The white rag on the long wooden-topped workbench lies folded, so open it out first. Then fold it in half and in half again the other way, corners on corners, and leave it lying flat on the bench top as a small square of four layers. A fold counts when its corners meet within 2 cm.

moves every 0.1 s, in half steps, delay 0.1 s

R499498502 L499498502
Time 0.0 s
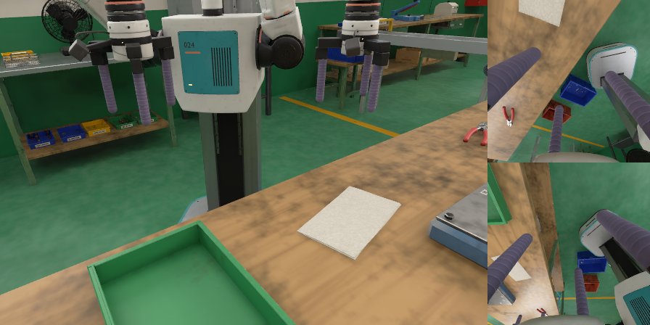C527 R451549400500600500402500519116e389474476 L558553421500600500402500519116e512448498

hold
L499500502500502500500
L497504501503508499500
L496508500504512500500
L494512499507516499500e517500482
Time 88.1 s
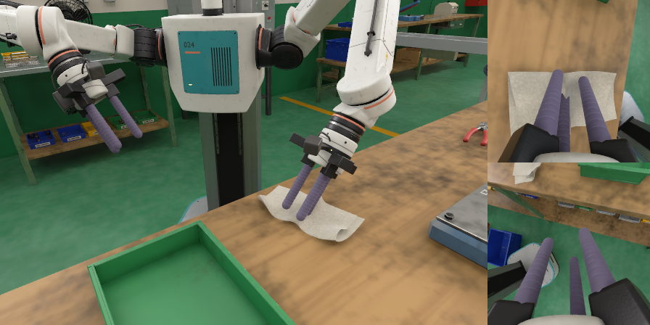C527 R441564395552582476500471404050e345510487 L522591371451582470420471552032e574473461

L496500500500484500500
L498500499500486500507
L497500501500488500500
L497500501500490500506
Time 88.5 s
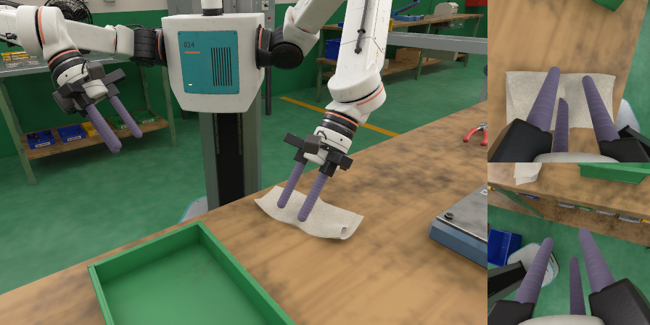C527 R441564395552582476500472404050e345510487 L521590371455582465414471543044e571470462

L497500501500492500500
L497500501500492500500
L497500501500492500500
hold
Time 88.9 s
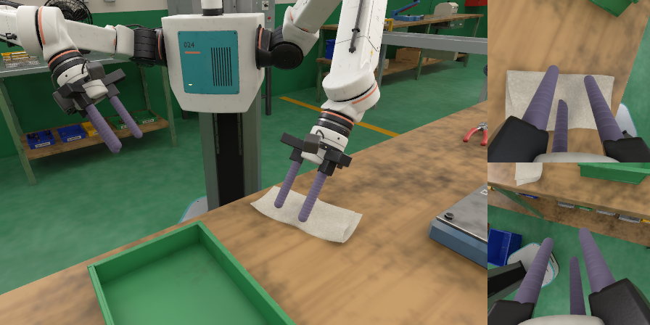C527 R441564395552582476500472404050e345510487 L521590371457582462412471537050e569469463

L499500502500498500500
L500500500
hold
hold
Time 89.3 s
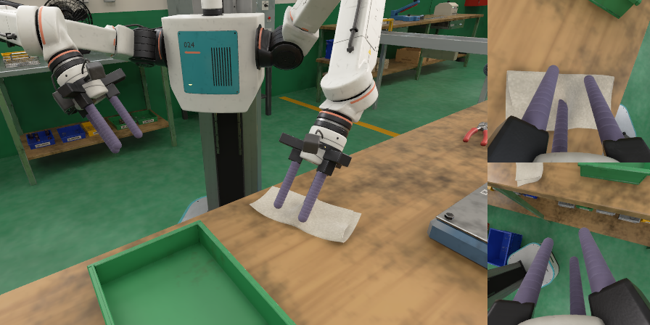C527 R441564395552582476500472404050e345510487 L521590370458582461411471536050e569469463

L499500502500498500506
L497498501500498500512
L497498501500496500500
L497498501500496500518
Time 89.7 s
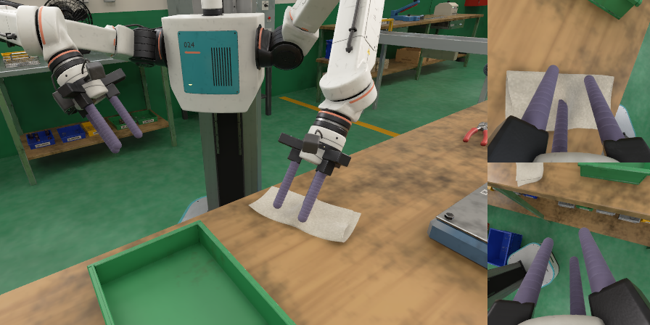C527 R441564395552582476500472404050e345510487 L520590370458582461411471535056e568468463

L496500503500496500500
L496500503500494500507
L497500501
L497500501500496500500
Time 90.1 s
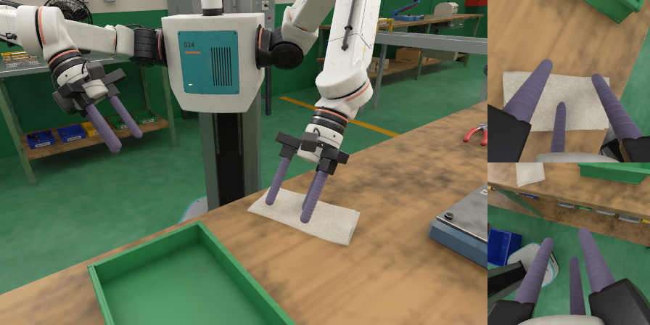C527 R441564395552582476500471404050e345510487 L520589370460582459409472531074e567467463

L497500501
L497500501500498500500
hold
hold
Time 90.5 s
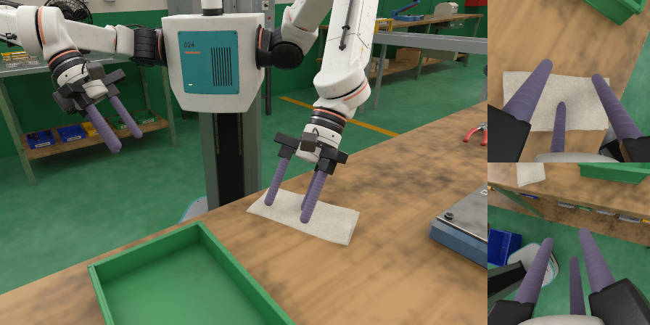C527 R441564395552582476500472404050e345510487 L519589370461582458409472530074e566467463

hold
L501494503503498499500
L504490505505494496494
L513490514511490488500
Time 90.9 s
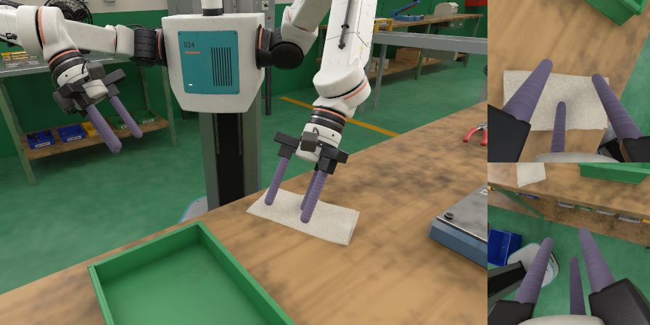C527 R441564395552582476500472404050e345510487 L520589370462583459408472528075e564466463

L524492527518486485489
L531496535520484484500e390474508
L536504538520482484500e396484502
L528510527518486485500e417498493
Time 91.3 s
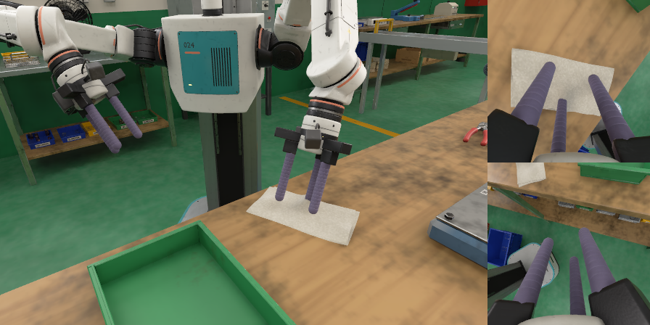C527 R441564396552582476500472404050e345510487 L525588376475591467403479515064e546460465

L518514517515490490500
L510512508508494493500
L505508503504498497497
R501498503 L501504503
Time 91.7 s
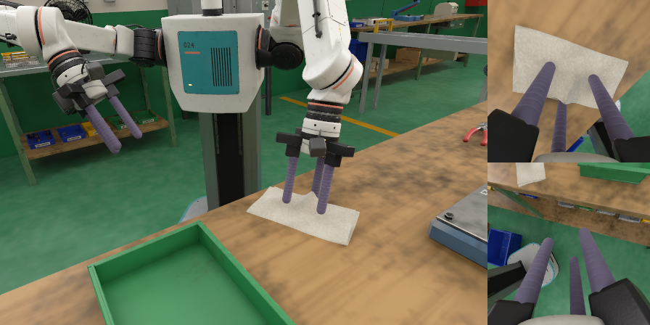C527 R441564395552582476500472404050e345510487 L528591379484595474401485506063e534459464

hold
hold
hold
hold
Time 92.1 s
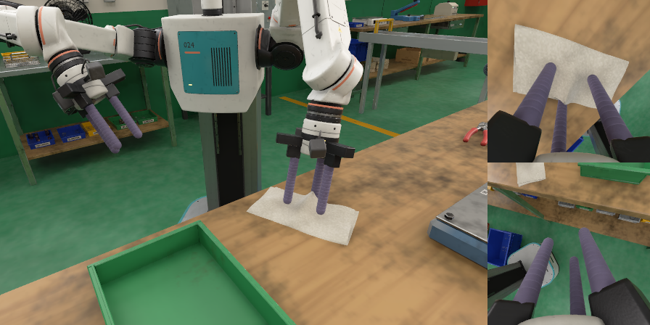C527 R441564395552582476500471404050e345510487 L528591379483595474401485506061e533460464

hold
L499500502500500500508
L499500502500500500517
L497498501
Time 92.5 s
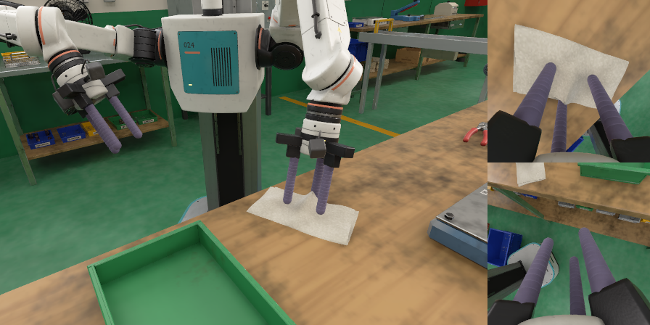C527 R441564395552582476500472404050e345510487 L528591379484595475401485506061e533460464

L496498500499500502523
L496500500
L496500500
L496500500
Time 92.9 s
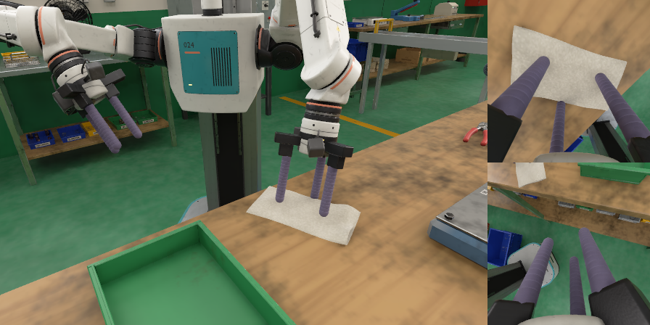C527 R441564396552582476500471404050e345510487 L528590379483595474401485506085e533460464

L496500500
hold
hold
hold
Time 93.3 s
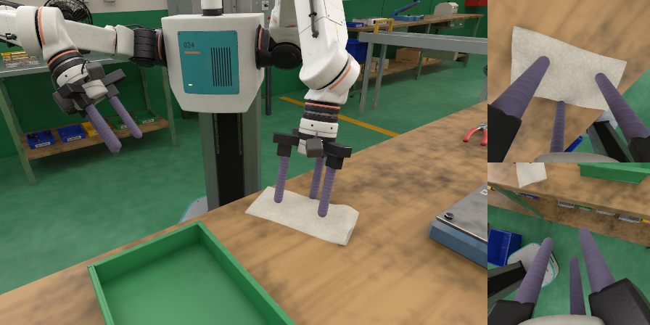C527 R441564395552582476500472404050e345510487 L527590378484595474401485506085e532460464

L498490499500498500500
L495482493500496500496
L485482473497498501497
L474486456
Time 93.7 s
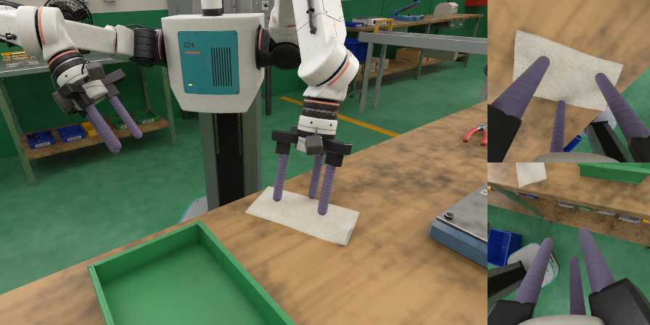C527 R441564395552582476500472404050e345510487 L526588377484595474401485504085e530459465

L468494446500500500500
L467504445
L476508461
L487508482
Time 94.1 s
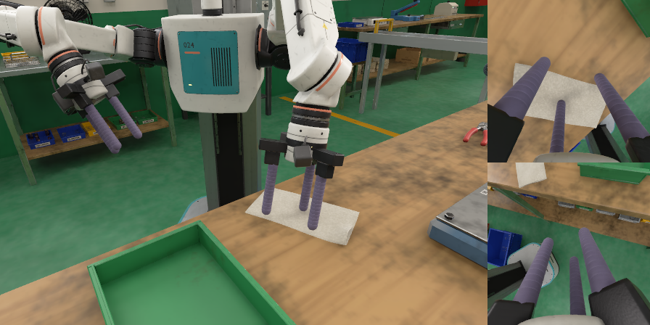C527 R440564395552582476500472404050e345510487 L519588365484595474401485504082e525464459

L496502495
hold
L502498501
hold
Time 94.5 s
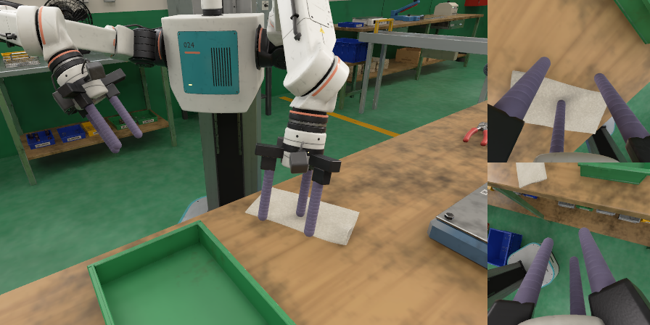C527 R441564396552582475500471404050e344510487 L518589364484595474401485505082e524466457

hold
hold
hold
L502496501
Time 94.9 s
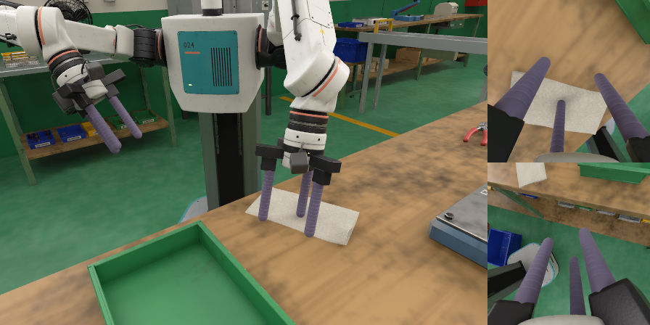C527 R441564395552582476500472404050e344510487 L518589363484595474401485505082e525466457

hold
L502498501
hold
hold
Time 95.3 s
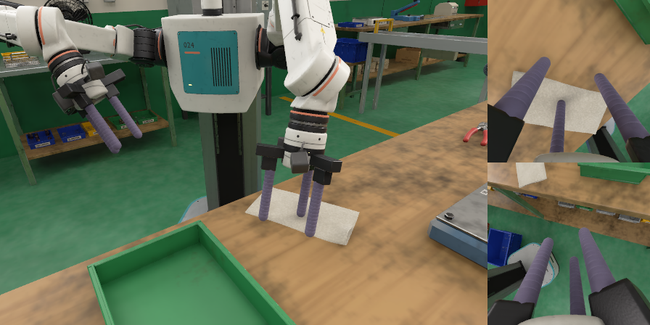C527 R441564395552582476500472404050e345510487 L519589363484595474401485504082e525466457

L501502503
L501506503
L501508503
L501508503
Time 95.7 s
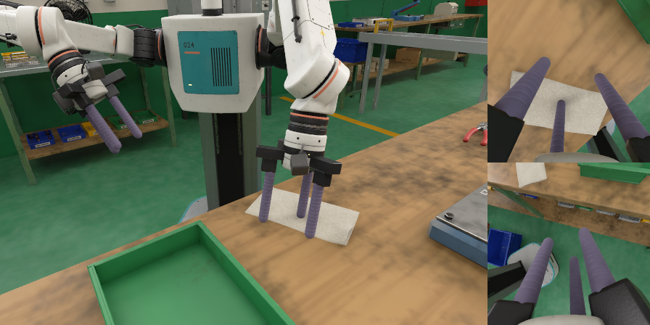C527 R441564395552582476500472404050e345510487 L519590363484595474401485504082e525466456

L501504503
hold
hold
hold
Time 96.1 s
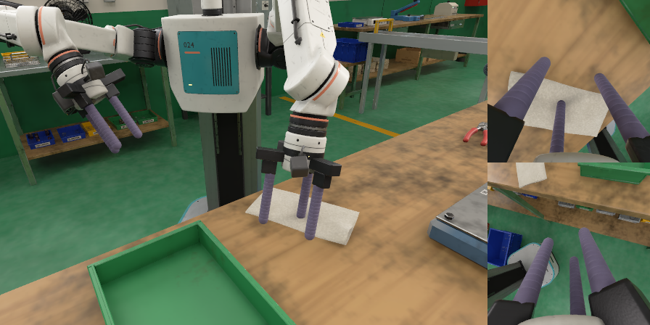C527 R441564395552582476500471404050e344510487 L519591363484595474401485504082e525467456

L503504504500500500492
L502504505500500500490
L503506506500500500490
L504504505500500500490
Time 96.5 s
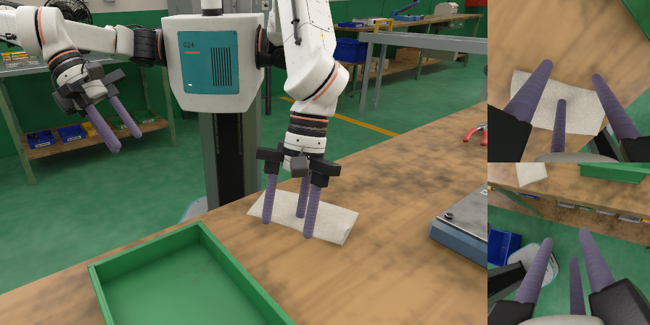C527 R440564396552582476500471404050e344510487 L519591364484595474401485504072e525467456

L503506506500500500490
L503504506500500500490
L505504507500500500490
L506504506500500500490
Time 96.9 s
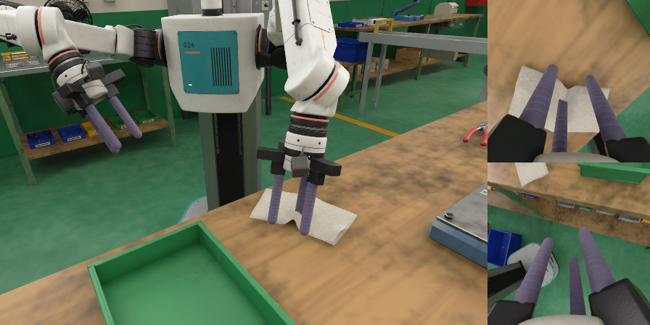C527 R440564395552582476500471404050e345510487 L519591365484595474401485504052e525466456

L505504507500500500490
L503504506500500500490
L503504506
L503504506500500500490
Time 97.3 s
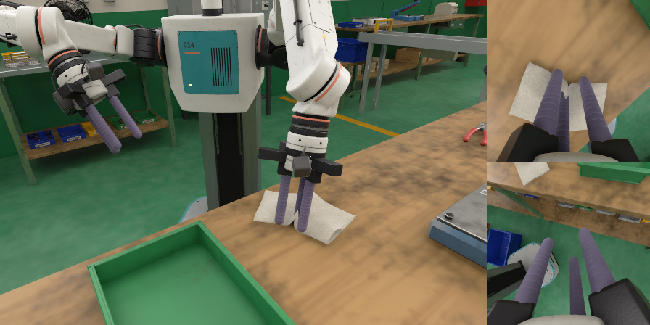C527 R441564395552582476500471404050e345510487 L520592365484595474401485504033e526466456

L503504506
L503504506
hold
hold
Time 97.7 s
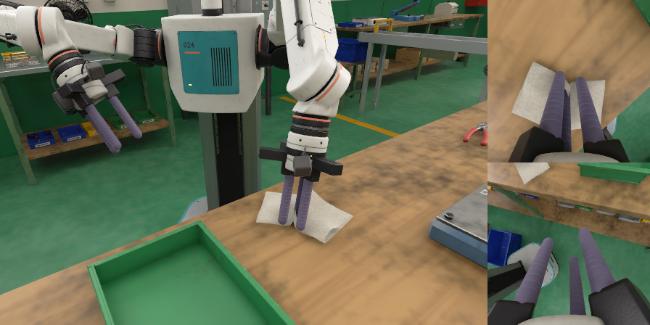C527 R440564395552582476500471404050e345510487 L520592366484595474401485504023e526466457

L503504504500500500500
hold
hold
L503504506500500500493
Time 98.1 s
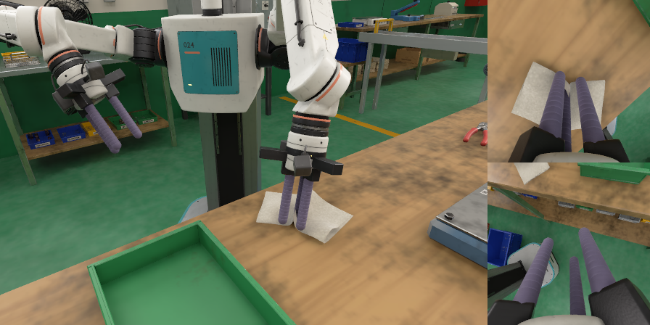C527 R440564395552582476500471404050e344510487 L520592366484595473401485504023e527466457

L503504506500500500490
L503504506500500500490
L504504505500500500490
L503502504500500500493
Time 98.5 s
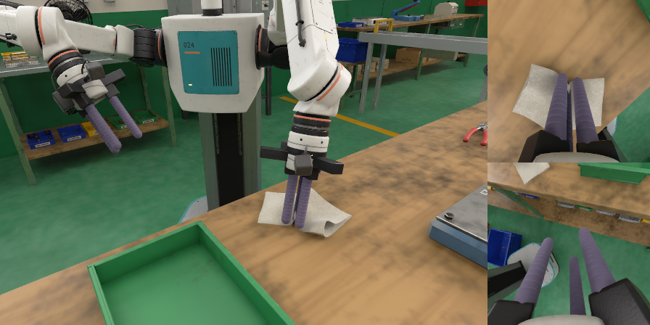C527 R441564395552582476500471404050e345510487 L521592367484595473401484504010e527465457

hold
L501498503
L503496504
L501490503501500498504
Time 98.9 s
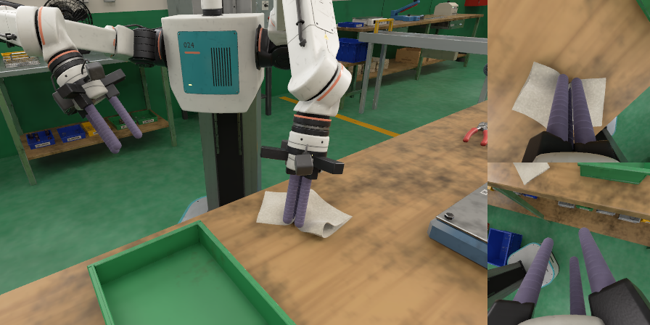C527 R441564395552582476500472404050e345510487 L521592367484595473401484504009e527465457

L501482503e487500502
L501472503e490496506
L502466501e493494508
L500462500e494492510
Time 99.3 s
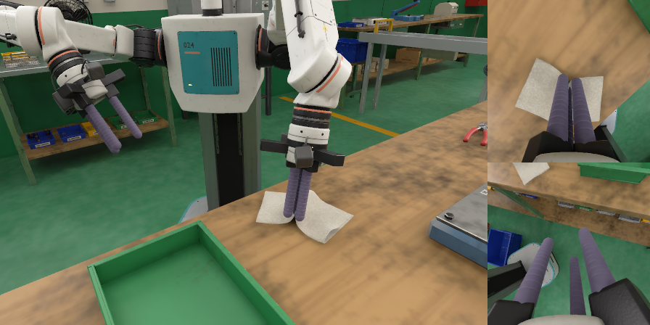C527 R441564395552582476500472404050e345510487 L521588367485595473401485504009e526464459

L499464502e494494510
L501476503e495498504
Le497502496
L502498501
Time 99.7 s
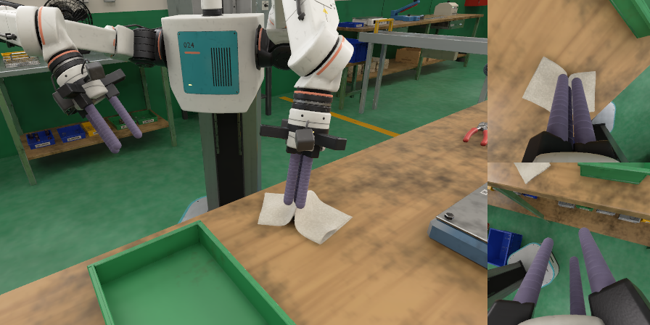C527 R440564396552582476500472404050e345510487 L521582367485595474401485504009e525461462

hold
L502498501502500501517
L500496500506500497500
L498498499513498493527
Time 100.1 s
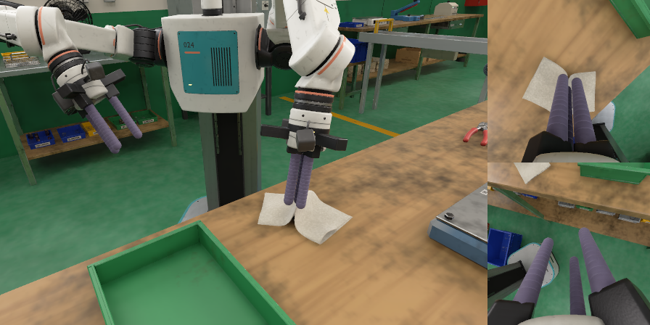C527 R441564395552582476500472404050e345510487 L521582367485596475401485504016e525461462

L499506502517498489500
L502514505521498487500
L504524509521500487500
L506532510520500488500
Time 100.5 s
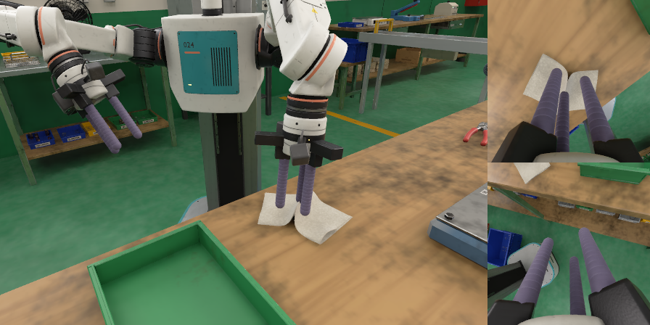C527 R440564395552582476500471404050e345510487 L521584367493599488400493501036e517466458

L506534510517500489500
L505530507511500492496
L503524504506500497500e487528479
L503518504
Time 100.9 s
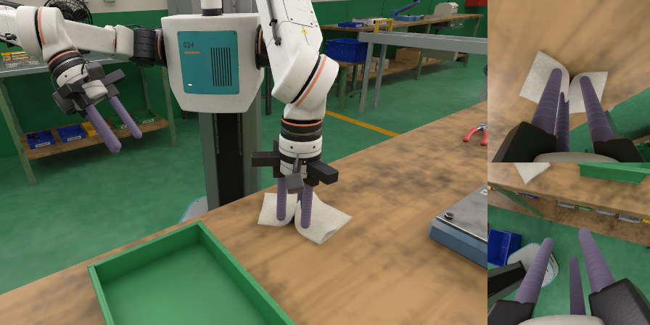C527 R441564395552582476500472404050e344510487 L522591369500600500400500500036e513473452

hold
L501502503
hold
hold
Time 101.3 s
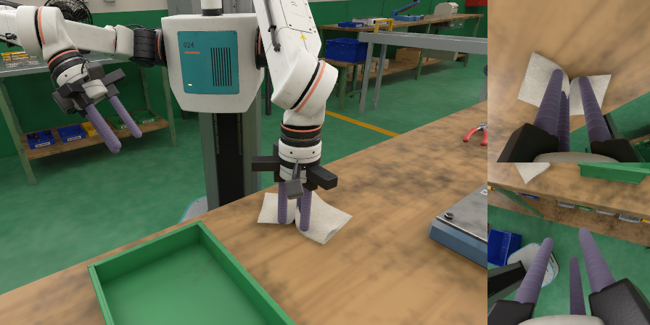C527 R440564396552582475500471404050e344510487 L522593369500600500400500500032e512475451

hold
hold
L503502504500500500492
L503502504500500500490
